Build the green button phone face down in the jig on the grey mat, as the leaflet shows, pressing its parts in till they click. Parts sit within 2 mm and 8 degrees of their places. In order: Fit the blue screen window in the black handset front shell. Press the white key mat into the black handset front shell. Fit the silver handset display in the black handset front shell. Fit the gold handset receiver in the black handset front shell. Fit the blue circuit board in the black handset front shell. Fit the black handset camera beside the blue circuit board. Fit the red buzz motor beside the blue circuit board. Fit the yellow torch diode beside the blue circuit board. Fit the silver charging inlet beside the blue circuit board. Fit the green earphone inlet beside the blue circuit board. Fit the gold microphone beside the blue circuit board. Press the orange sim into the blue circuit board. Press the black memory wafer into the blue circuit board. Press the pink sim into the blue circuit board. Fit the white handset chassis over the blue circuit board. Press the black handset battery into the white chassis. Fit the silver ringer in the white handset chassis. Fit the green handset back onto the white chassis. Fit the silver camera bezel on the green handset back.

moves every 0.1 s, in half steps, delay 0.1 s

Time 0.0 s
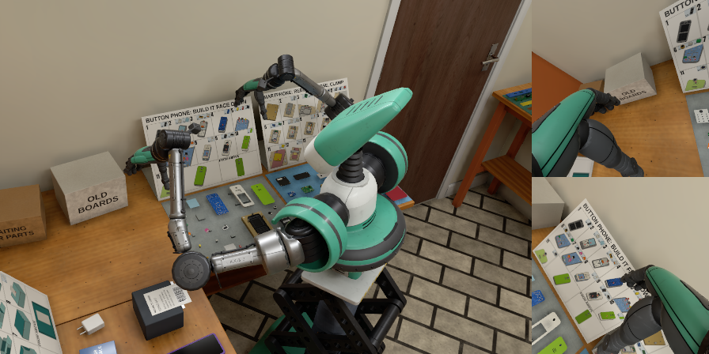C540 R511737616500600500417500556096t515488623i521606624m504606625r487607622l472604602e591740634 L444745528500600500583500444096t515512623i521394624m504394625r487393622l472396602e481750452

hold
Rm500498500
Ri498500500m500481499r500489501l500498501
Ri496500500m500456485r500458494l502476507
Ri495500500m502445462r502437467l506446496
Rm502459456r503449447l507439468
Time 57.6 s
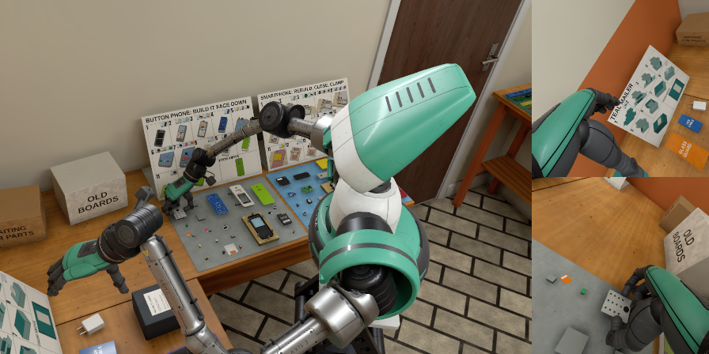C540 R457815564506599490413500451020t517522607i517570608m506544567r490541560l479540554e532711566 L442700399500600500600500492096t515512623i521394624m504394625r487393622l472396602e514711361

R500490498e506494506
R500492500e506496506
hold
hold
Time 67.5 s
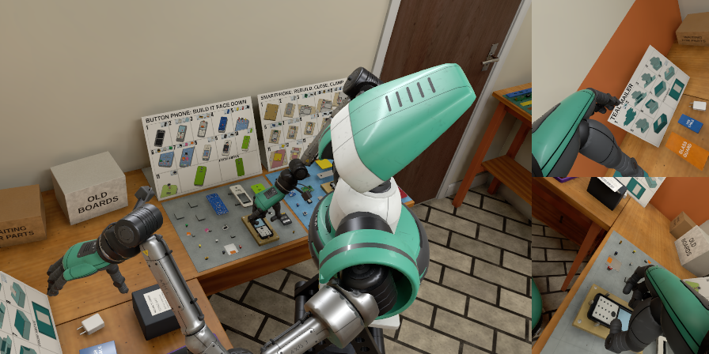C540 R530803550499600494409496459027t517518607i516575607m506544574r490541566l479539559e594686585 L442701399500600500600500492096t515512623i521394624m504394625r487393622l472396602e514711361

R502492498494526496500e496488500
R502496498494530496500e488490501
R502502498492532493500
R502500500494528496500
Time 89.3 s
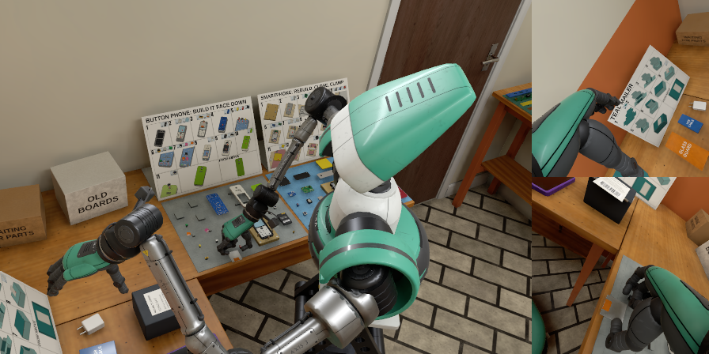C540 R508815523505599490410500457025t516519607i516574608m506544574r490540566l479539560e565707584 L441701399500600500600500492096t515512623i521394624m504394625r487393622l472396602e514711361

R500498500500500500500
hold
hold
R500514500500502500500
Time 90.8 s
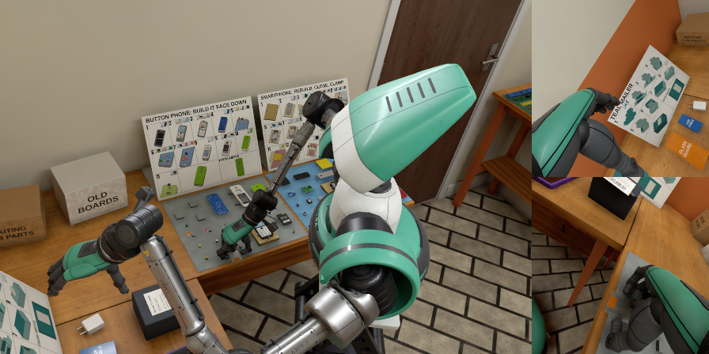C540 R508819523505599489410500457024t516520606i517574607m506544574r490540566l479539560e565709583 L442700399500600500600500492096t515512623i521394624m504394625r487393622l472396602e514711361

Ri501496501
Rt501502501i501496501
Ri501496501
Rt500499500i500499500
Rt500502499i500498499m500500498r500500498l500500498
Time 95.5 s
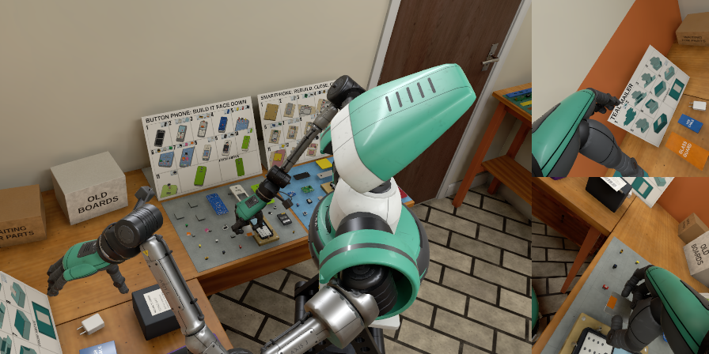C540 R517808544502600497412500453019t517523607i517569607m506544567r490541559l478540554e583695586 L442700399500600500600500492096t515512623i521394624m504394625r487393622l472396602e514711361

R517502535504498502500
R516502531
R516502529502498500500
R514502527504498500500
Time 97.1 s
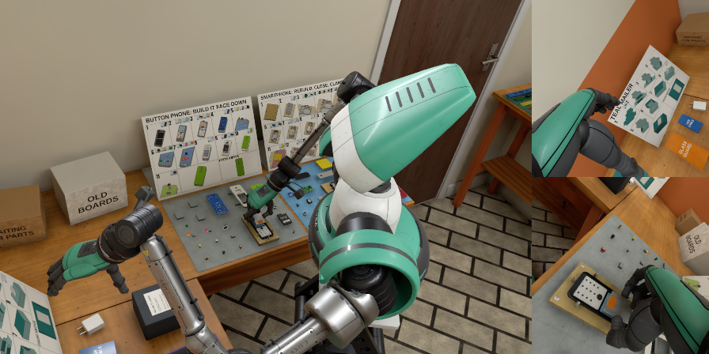C540 R525811560499600503413501451019t517523607i517569607m506544567r490541559l478540554e589692586 L442700399500600500600500492096t515512623i521394624m504394625r487393622l472396602e514711361

hold
R498498498498500500500
R498500496496500498500
R500504496
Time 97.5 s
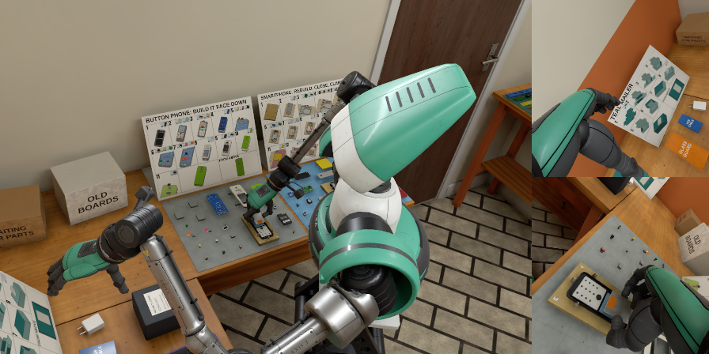C540 R525811559500600502413501451019t517523607i517569607m506544567r490541559l478540554e588692586 L442700399500600500600500492096t515512623i521394624m504394625r487393622l472396602e514711361

R500508498
R498508500
R500508500
R500506500
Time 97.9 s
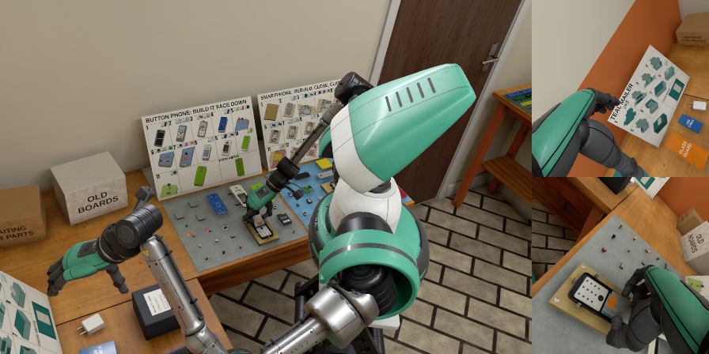C540 R525812559500600501413501451019t517523607i517569607m506544567r490541559l478540554e587693586 L442700399500600500600500492096t515512623i521394624m504394625r487393622l472396602e514711361

hold
hold
R502500500
hold
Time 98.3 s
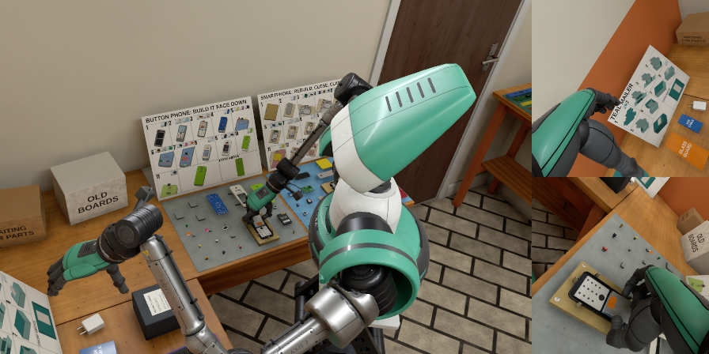C540 R525813559500600502413501451019t517523607i517569607m506544567r490541559l478540554e587693586 L442700399500600500600500492096t515512623i521394624m504394625r487393622l472396602e514711361

R500500500
hold
R500500500498500500500
R500502500
R500504500498498498500
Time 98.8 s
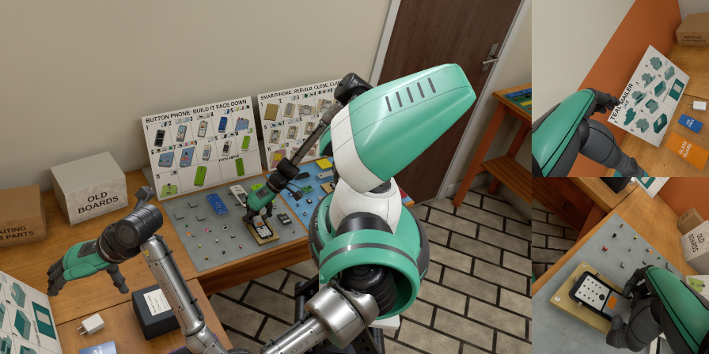C540 R525813559500600501413501451019t517523607i517569607m506544567r490541559l478540554e586693586 L442700399500600500600500492096t515512623i521394624m504394625r487393622l472396602e514711361

hold
hold
hold
hold
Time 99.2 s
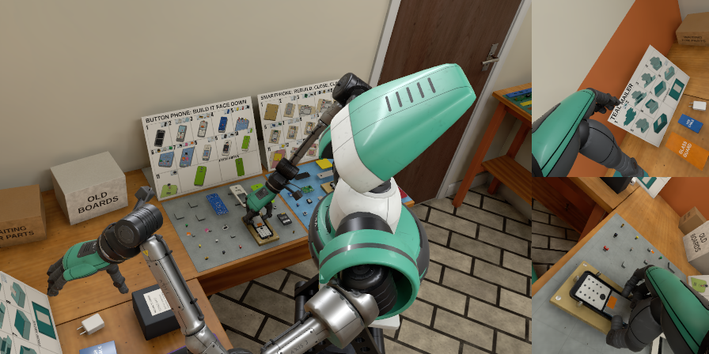C540 R525814559501600500414501450019t517523607i517569607m506544567r490541559l478540554e585693586 L442700399500600500600500492096t515512623i521394624m504394625r487393622l472396602e514711361

hold
R502500502t499502499i500497500
Rt500501500i500499500
Rt500499500i500501500
Rt500498500
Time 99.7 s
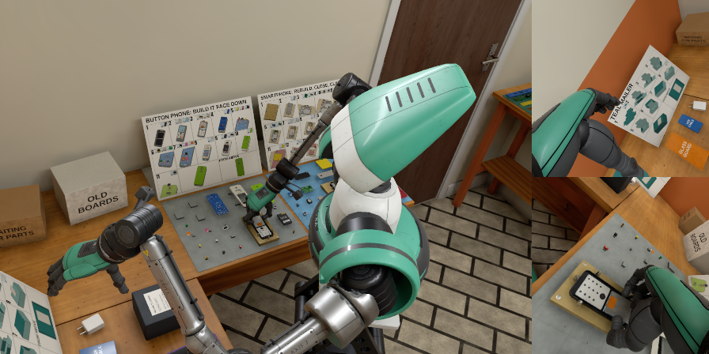C540 R525814559501600500414501450019t516523607i517569608m506544567r490541559l478540554e585693586 L442700399500600500600500492096t515512623i521394624m504394625r487393622l472396602e514711361

Rt500497500i500503500
Rt500497500i500505500m500500503r500500502l500500502
Rm500500505r500499504l501498503
Rm500500506r500499504
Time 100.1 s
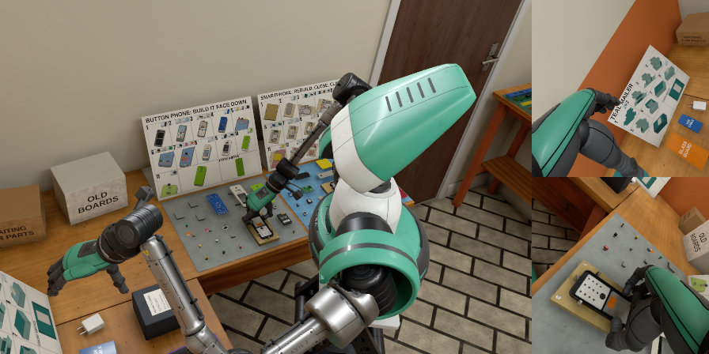C540 R525814559501600500414501450024t516519607i517574608m506544569r490541561l478540555e585693586 L442700399500600500600500492096t515512623i521394624m504394625r487393622l472396602e514711361

Rr500500504l501499503
R500496500m500500503r500500502l500500502
R500494500r500500502
R500490500r500500502l500500501
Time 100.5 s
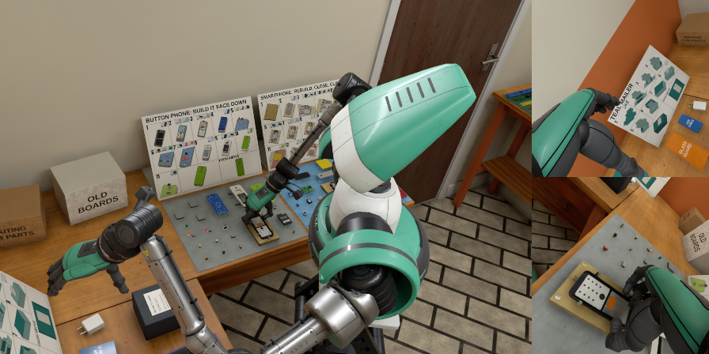C540 R525813559501600500414501450025t517519607i517575608m506544574r490540565l479539558e586693586 L442700399500600500600500492096t515512623i521394624m504394625r487393622l472396602e514711361

R500488500l500500501
hold
hold
hold
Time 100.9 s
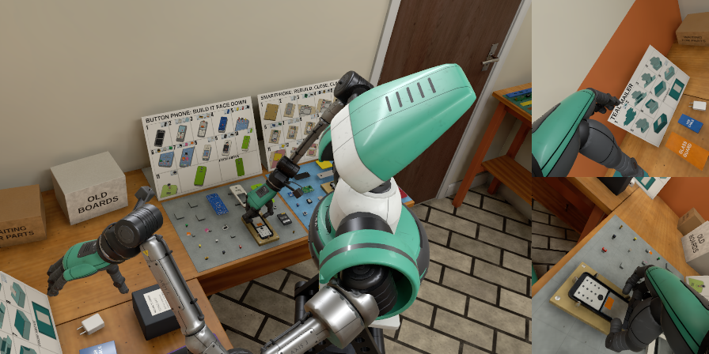C540 R525812559501600500414501450025t516519607i517575608m506544574r490540566l479539559e586692586 L442700399500600500600500492096t515512623i521394624m504394625r487393622l472396602e514711361

R498498500492504499500t500505500i500494500
R496494502484508497500t501511500i501489500
R496494506482510497500i501488500
R498496506484510497500i501495500
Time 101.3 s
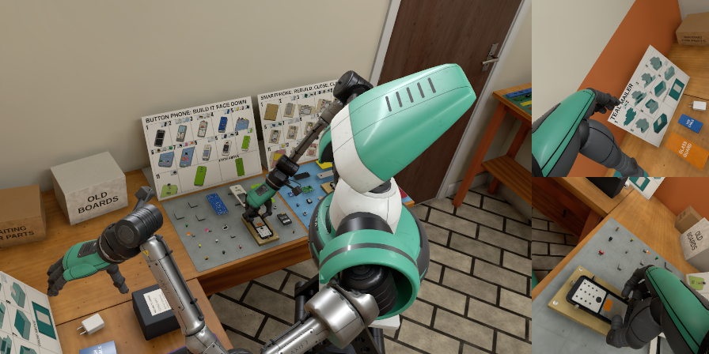C540 R524811559503600493412499453015t517526607i517567608m506544574r490540566l479539559e586692586 L442700399500600500600500492096t515512623i521394624m504394625r487393622l472396602e514711361

R498502504488506499500t500505499i500496500
R500512502t500497498i501496498m500500499r500500499
R500518500t500495500i500498500m500500501r499500500
R500518500t500501500i500499500m500500501
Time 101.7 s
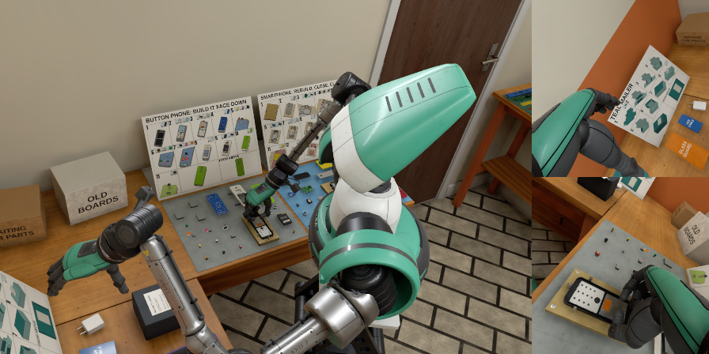C540 R524813560503599486410497456009t517528606i518561607m506543574r490540566l479539559e584694586 L442700399500600500600500492096t515512623i521394624m504394625r487393622l472396602e514711361

R500512500t500503501m500500501
R500508498t500504500
R500506500t500502499i500497499m500500499
R500506500t501505498i501493497m500500497r500500497l500501498
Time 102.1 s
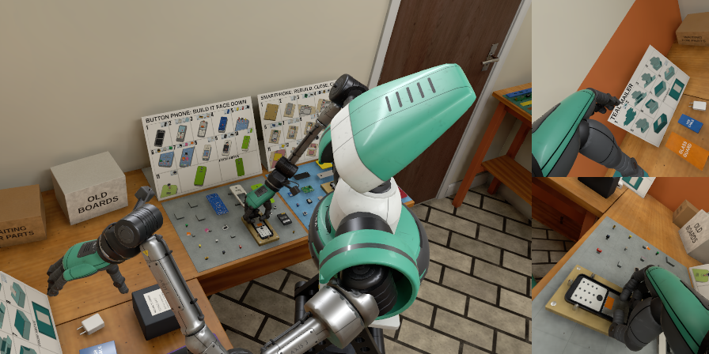C540 R524815560503599486410497456005t517532606i518561608m506543575r490540566l479539559e583695586 L442700399500600500600500492096t515512623i521394624m504394625r487393622l472396602e514711361

R500506500t501505498l501500497
Rt500503500i500497499m500500497l501501497
R500498500t499498502i499505502m500500502r500500502l500500502
R500490500t499496503i499506503l500500502
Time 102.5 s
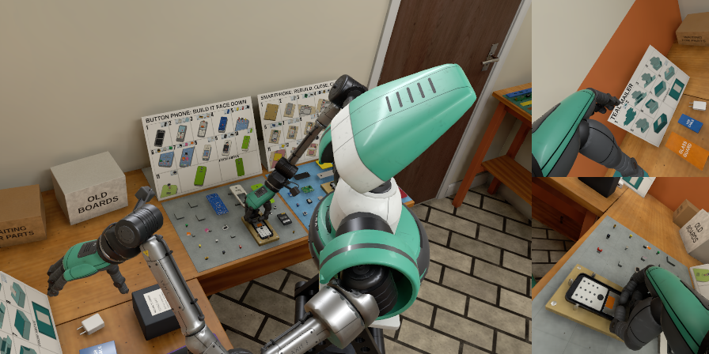C540 R524815560503599487410497456000t518536604i519556606m506543572r490540564l479540557e583695586 L442700399500600500600500492096t515512623i521394624m504394625r487393622l472396602e514711361

R500486500t499496503i499505502
R500484500l500500501
R500480500t501500500
R500478500t500501500
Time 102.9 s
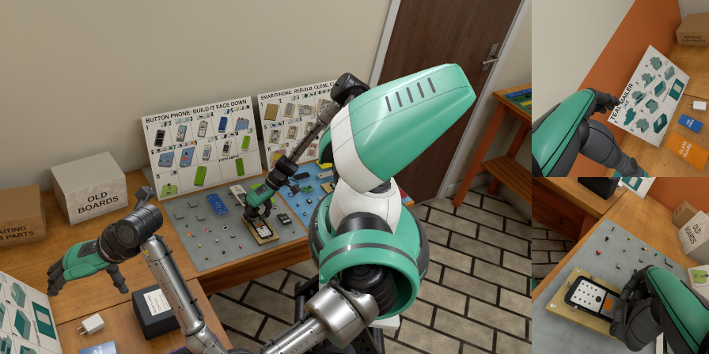C540 R524812560503599487410497456005t517532607i518561608m506543574r490540566l478539559e584693586 L442700399500600500600500492096t515512623i521394624m504394625r487393622l472396602e514711361

R500484500l501500500
hold
hold
hold
R492498493t500498500i500502500
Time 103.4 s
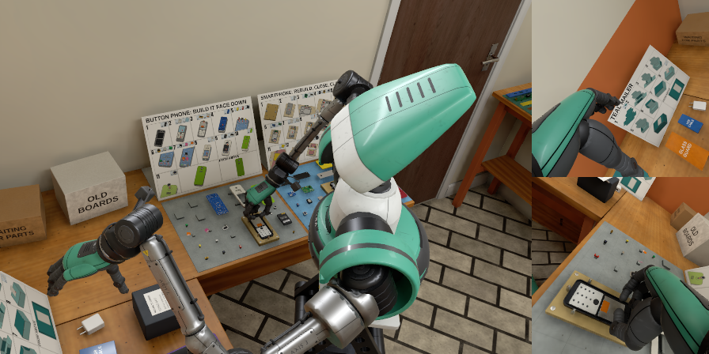C540 R524810560503599487410497456004t517533607i518561608m506543574r490540566l479539559e585691586 L442700399500600500600500492096t515512623i521394624m504394625r487393622l472396602e514711361

R483496481
R467496461502500500500i500501500
R453496450
R459498457
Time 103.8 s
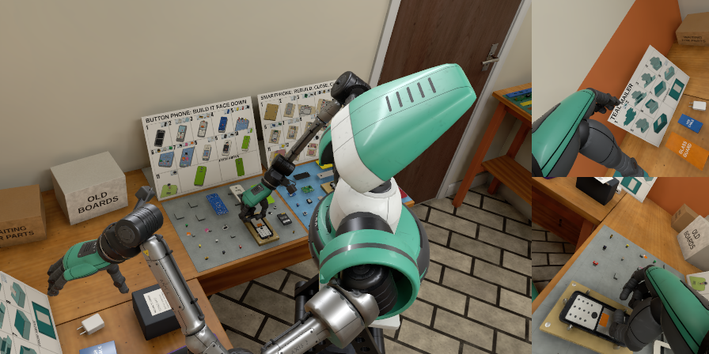C540 R518809553503599487410497456007t517532607i518563608m506543574r490540566l479539559e583694587 L442700399500600500600500492096t515512623i521394624m504394625r487393622l472396602e514711361

R472498472
R479498480
R481498481
R482498479
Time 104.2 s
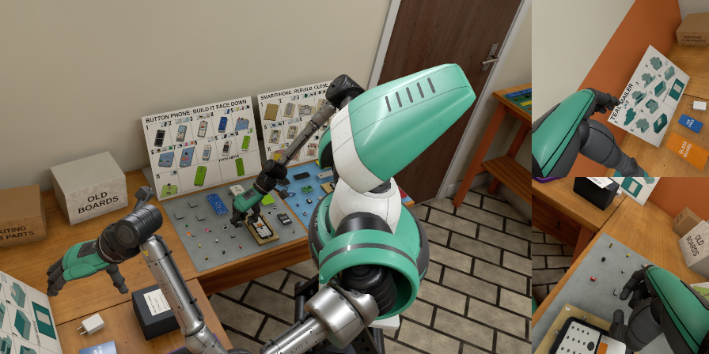C540 R513809548502599487410497456007t517531607i518563608m506543574r490540566l479539559e580696586 L442700399500600500600500492096t515512623i521394624m504394625r487393622l472396602e514711361

R481498481502500498500
R480498478e492512499 Le502500502
R479496480e494512502
R484500477502498498500e498522498
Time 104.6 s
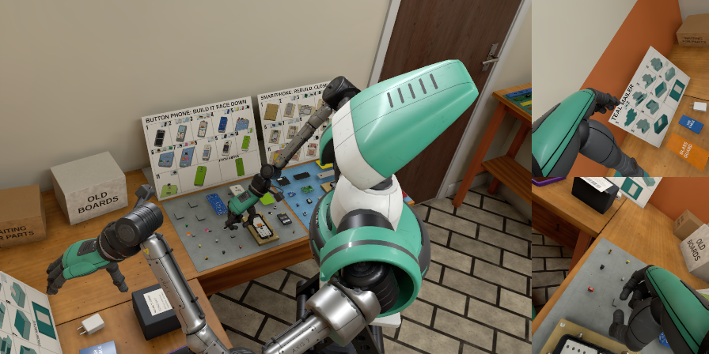C540 R510810544503599487410497456007t517531607i518563608m506543574r490540566l479539559e578697586 L442700399500600500600500492096t515512623i521394624m504394625r487393622l472396602e515709361

R475484480
R481494483
R485498481
R486500479
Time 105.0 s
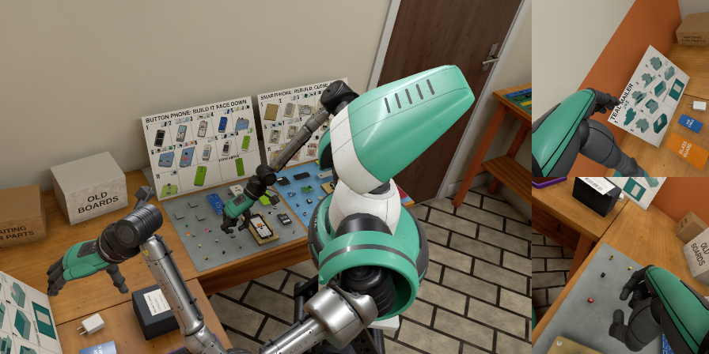C540 R506809540503599488411497455007t517531607i518563608m506543574r490540566l479539559e577701586 L442700399500600500600500492096t515512623i521394624m504394625r487393622l472396602e513711361

R487502485e545556487
R489500491e559566484
R494500496e567572483
R483478507e563550483
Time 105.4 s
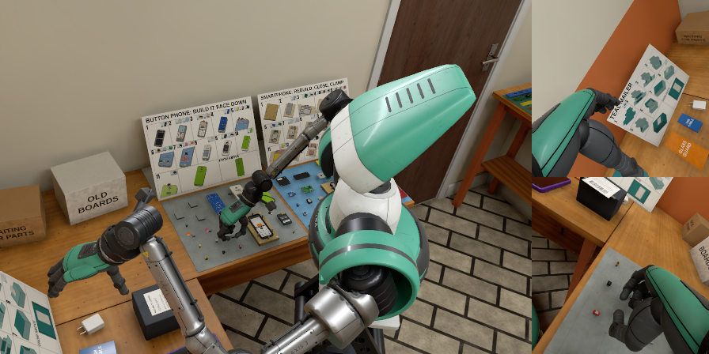C540 R504810535503599487412497453007t517531607i518563608m506543574r490540566l479539559e580709584 L441700399500600500600500492096t515512623i521394624m504394625r487393622l472396602e514711361

R489494507e550552480
R488498501e527540484
R479498484502502502500e509540483
R459502459e507578462
